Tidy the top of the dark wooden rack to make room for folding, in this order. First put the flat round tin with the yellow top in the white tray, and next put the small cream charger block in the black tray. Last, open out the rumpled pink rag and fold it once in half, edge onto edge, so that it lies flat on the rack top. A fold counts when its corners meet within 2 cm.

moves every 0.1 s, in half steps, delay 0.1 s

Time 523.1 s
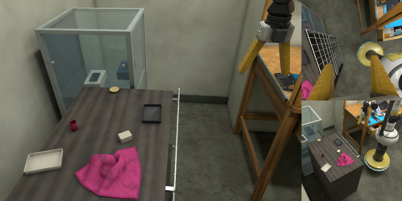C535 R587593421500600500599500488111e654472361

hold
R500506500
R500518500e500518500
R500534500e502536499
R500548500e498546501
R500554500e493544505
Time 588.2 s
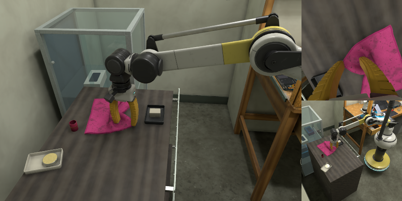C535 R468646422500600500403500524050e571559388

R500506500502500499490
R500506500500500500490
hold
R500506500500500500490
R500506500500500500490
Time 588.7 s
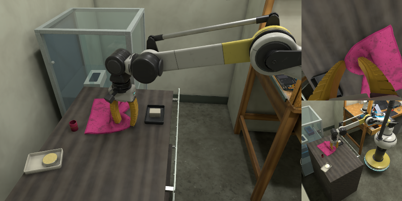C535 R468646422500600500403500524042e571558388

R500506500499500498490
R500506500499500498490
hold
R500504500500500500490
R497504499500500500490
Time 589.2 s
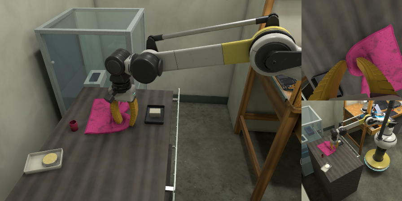C535 R468646422500600500403500524033e571559388

R497504499500500500490
R500504500500500500490
R500504500500500500490
R500504500500500500492
R500502500500500500492
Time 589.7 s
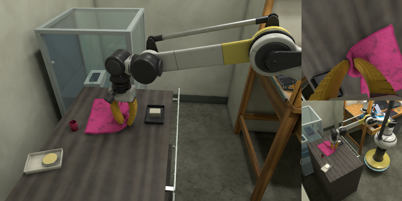C535 R468646422500600500403500524015e571559388

hold
hold
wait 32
R499500498500504500500
R496494482500520500500
R494486466500538500500
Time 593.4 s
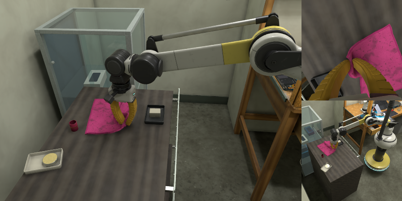C535 R468646422500600500403500525006e571559388

R497484453500552500500
R503490453500556500500
R511496454500552500500
R511500460499542498500
R509502476499526498500
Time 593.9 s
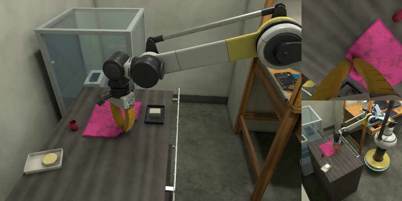C535 R469644410500600501425499566006e572552382

R503502492
hold
hold
R494488511490514502500
R489476524482530504500
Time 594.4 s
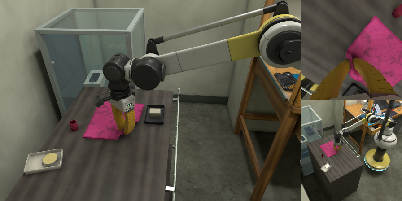C535 R469644408500600500430500572006e572550381

R484464539473546503500
R480458544467558504500
R481458552463564505500
R486466554462566508500
R495478554464566511500
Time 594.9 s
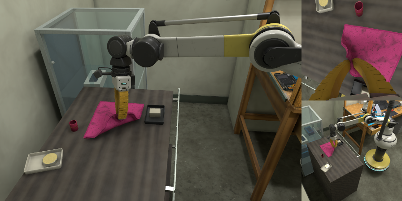C535 R465635418493597477466519592006e573558392

R502488556465566515500
R511500556467566519500
R517508558467568519500
R522512560467568519500
R522514560467568519500
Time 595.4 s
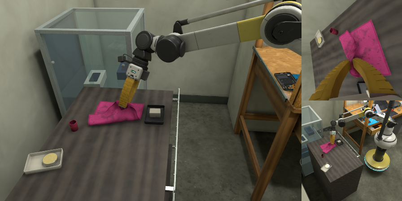C535 R466633432461584462518547586006e582547403

R521514558469566518500
R520514557470560515500
R516510543477546512500
R511508530484534509500
R507504517493518503500
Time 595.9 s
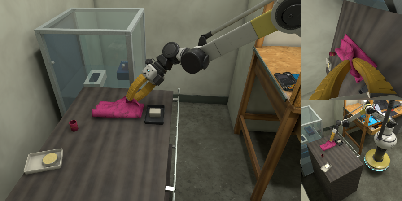C535 R472636447429565473549573548006e591540409

hold
hold
hold
R499500498500500500500
R500498500500502500500
R505490507501508493500
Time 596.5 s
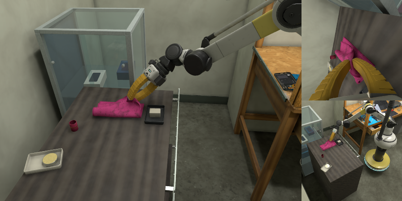C535 R472637449427564475551574544006e591539409

R509480516503512486500
R510478518502514484500
R509480516501514487500
R506488508500510491500
R502494504
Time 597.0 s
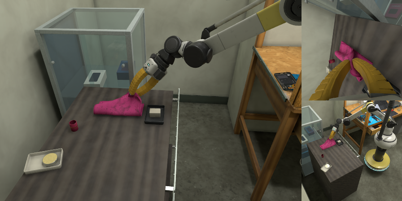C535 R474632452433572483563568539006e593534406

hold
hold
hold
R486512493503492501500
R470524487504482500500
R467530479504474498500
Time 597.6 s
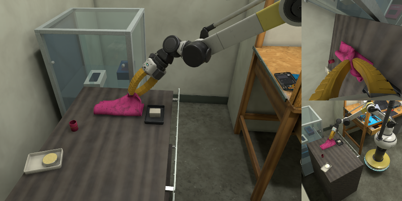C535 R473633451434573482562567541006e593534406

R478530475501470497500
R501522471492470492500
R519514472489472490500
R521506484491482493500
hold
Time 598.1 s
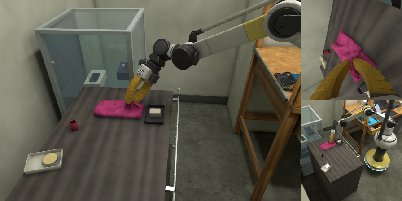C535 R471639445444575464553565554006e588546409

R500500500499498498500
hold
hold
R500500500500500500530
hold
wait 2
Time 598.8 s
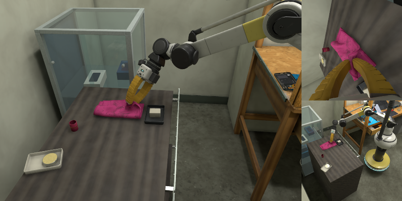C535 R472639445445575463553565554006e587547410

hold
hold
hold
hold
hold
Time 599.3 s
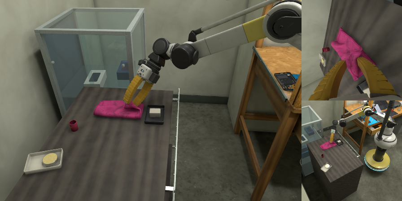C535 R472639445445575463553565554037e587547410

R500490500506488498540
R500484500514474496540
R500488500519468494540
R500496500519468494540
R500502500519468494538
R501506502517470495500
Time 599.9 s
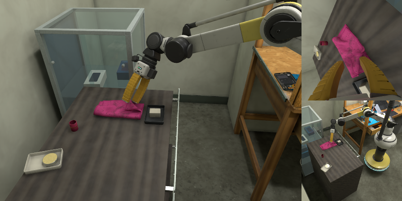C535 R472637445455581462544557569053e585550409

R501504502519468494500
R501502502519468494500
R500500500520468496500
R501502502517470495500
R501502502517470495500
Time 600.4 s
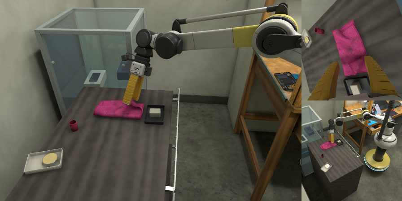C535 R472637445472590466521541589081e581557408

R499502503519470494500
R498500501520468496500
R498500501519468494500
R501500502519468494500
R500500500519468494500
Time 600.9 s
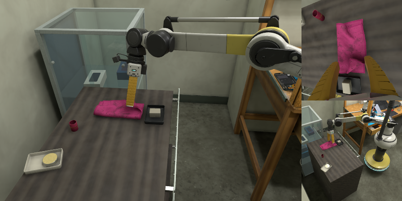C535 R472638446485596475495525597081e577566406

R501500502519468494500
R500502504519470494500
R499502503520468496500
R498500501520468496500
R499500503519468494500
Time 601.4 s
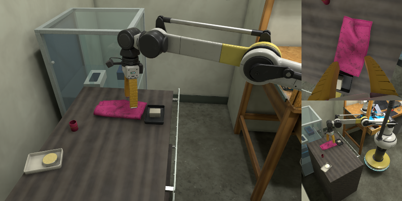C535 R472638446495599487471511595081e574574402

R499500503517472495500
R500500500512482497500
R502498499
hold
hold
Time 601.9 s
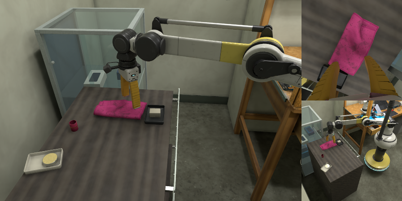C535 R472638447500600500450500586081e573570399

R488496498499508507460
R478490499496518517460
R469486498494528527460
R462482497493534534500
R454484498494536537500
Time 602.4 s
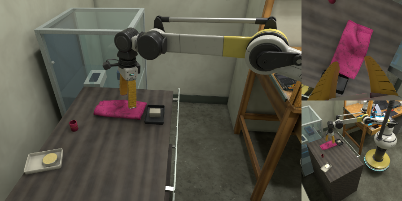C535 R468636446489599499460497592080e575562399

R452486499493536538460
R452490499493538540472
R452494499493538540500
R451498497493538538500
R455502498494534535500
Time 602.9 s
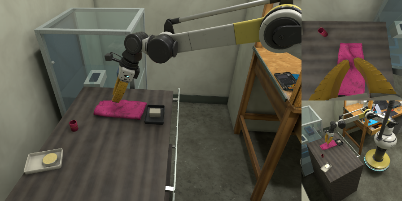C535 R455633446457590502495495600015e579547397

R462502499495528528500
R476500500498520520500
R487500499498510512500
R496500500
hold
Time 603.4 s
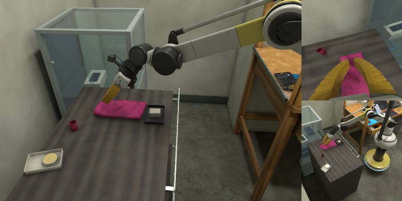C535 R447633446440579511517500599015e580545395

hold
R497518499
R494536501
R484540503
R477528503
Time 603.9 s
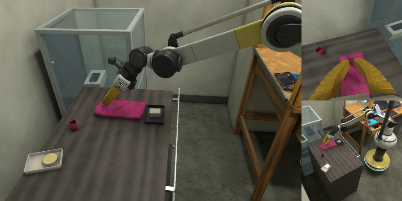C535 R446637446439579510517500599015e578547396

R470514502
R466506502
R461500501
R464496503
R477478501
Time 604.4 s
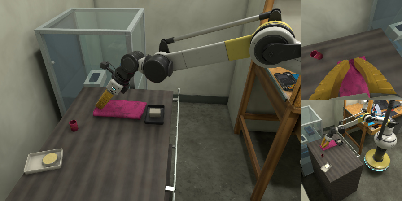C535 R439641446440579510517500599015e574559396

R489458500
R500448500
R502456499
R503472501
R500490500
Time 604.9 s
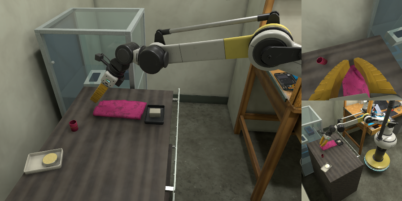C535 R435633447440579510517500599015e574559396

hold
hold
R519510498500500500503
R537522495
R543532494
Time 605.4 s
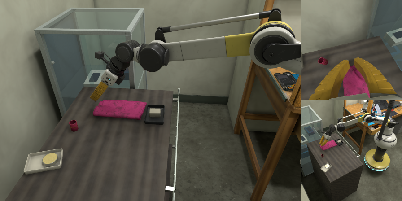C535 R437631446439579510517500599015e575556395

R534538494
R515538494
R496534491
R479522487
R472510481
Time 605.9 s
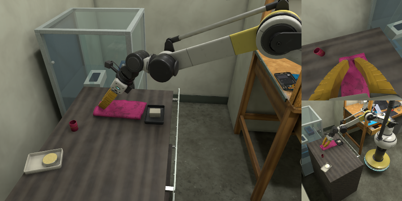C535 R443640444439579510517500599019e576552395

R470500480
R469498479
R471496482
R475488483
R488466492
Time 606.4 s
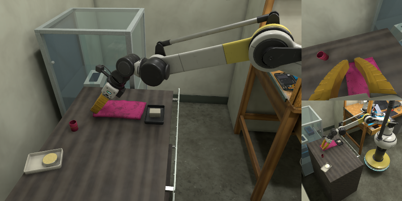C535 R436641440440579510517500599019e573560393

R502446499
R510442502
R508454503
R503474503
hold
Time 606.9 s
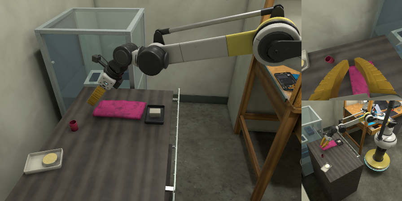C535 R435629439440579510517500599019e574554392

hold
hold
R509482496500500496540
R519462494500500491540
R535442489498500486540
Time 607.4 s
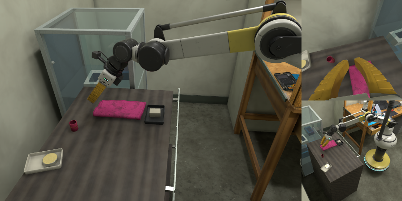C535 R436627439440580510517500599019e575552392

R547434488496502480540
R563432484497500477540
R574440479497500477540
R576450478495500478532
R572458480496500480500
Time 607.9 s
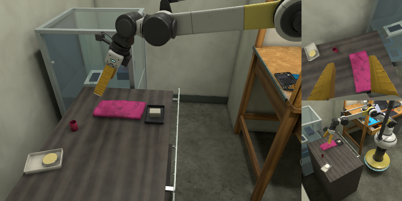C535 R451610435456589508517499598109e581537389

R559468485497500484500
R543478488499500487500
R522488495499500492500
R506496498
hold
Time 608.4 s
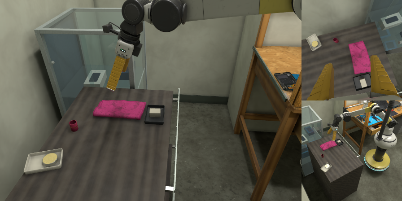C535 R463603432466594507517499598111e588527386

hold
hold
hold
hold
hold
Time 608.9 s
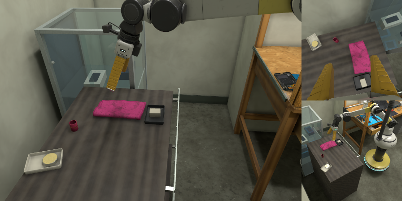C535 R463603431466594506517500598111e587527386

hold
hold
hold
hold
hold
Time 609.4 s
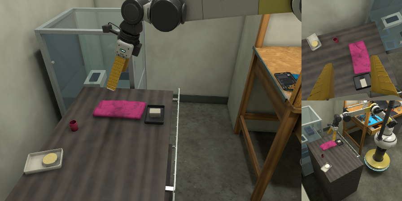C535 R463603431466594506517500598111e587527386

done
